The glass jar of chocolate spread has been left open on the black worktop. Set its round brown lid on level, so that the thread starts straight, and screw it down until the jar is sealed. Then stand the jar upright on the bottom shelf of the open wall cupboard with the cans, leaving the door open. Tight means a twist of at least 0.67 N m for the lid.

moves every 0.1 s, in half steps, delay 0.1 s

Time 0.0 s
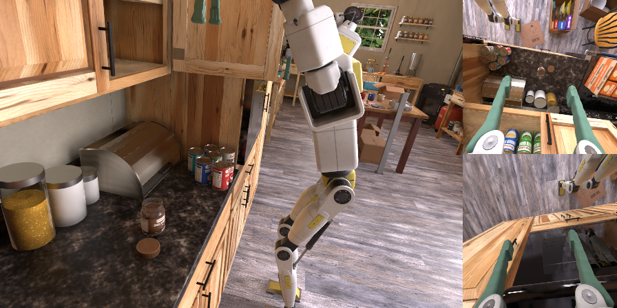C524 R590571706500600500477500403124e665482696 L484503453501600499476499403124e539468504

hold
R503502502496500502500 L498508486496508495500
R509508505492498504500 L498522463490522490500
R515514507487496507500 L493540437486540482500
R520520510481492511496 L490552414481554475496
R523526513479490511500 L487562399478562470500
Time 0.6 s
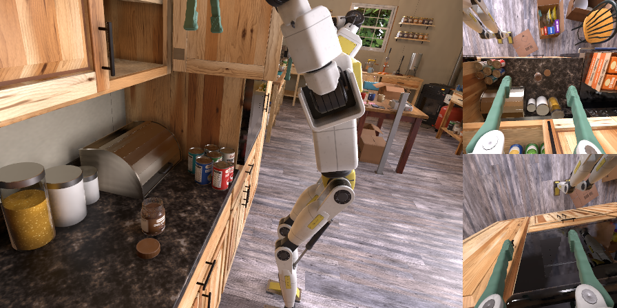C524 R594574707495599490480489403120e671489699 L482511440512599488450495414120e533472500

R521532511480486513500 L486564393479566469500
R519536512483484515500 L483566391480566467500
R519540512485482516500 L481566390481564465500
R520544510486478515500 L480566391480564464500
R519548512488474516497 L479566393479564461497
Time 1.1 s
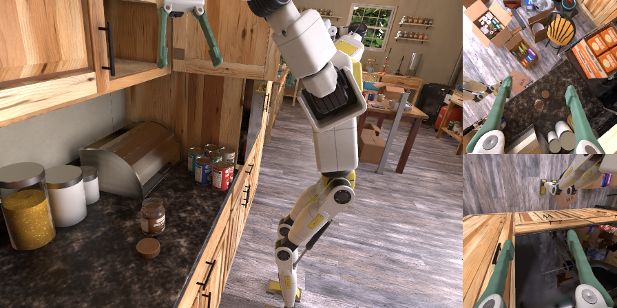C524 R599584710484594471499470404120e681501703 L478529411527587460410509458120e523481495

R516556512491470518507 L476566396479564459500
R517564511493464520500 L475570398480564454506
R517574508494458521500 L474572399479564446500
R516582505496450522500 L471574400476564439500
R516588499499444524500 L468572407476564433500
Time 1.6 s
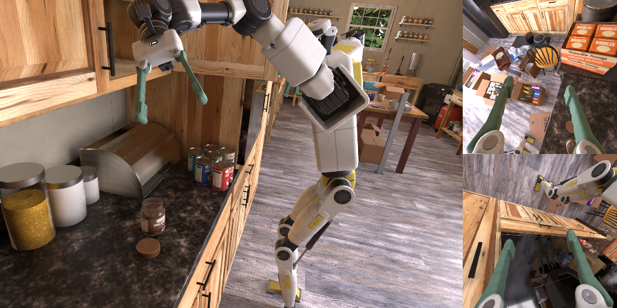C524 R604603713480587456540466415117e681510709 L471548383531563429414551508116e509498495

R515590494499442524500 L465568418476562426500
R515588491502440524496 L465564430474556422497
R514588485502438524500 L465560443472550421507
R510586480501436526496 L465556453474546419500
R508584473499436527500 L466552462474540419500
